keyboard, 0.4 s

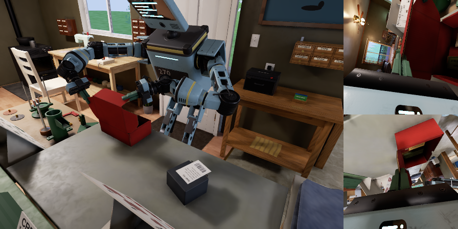R -430 443 938, 60 71 -38, 61 -10 78, 2. L -213 380 835, -90 24 -37, 17 96 22, 2. Base. Camera 1424, 1 48 88, 100 -2 0

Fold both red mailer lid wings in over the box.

L> d2 f13 w3 k11 j8
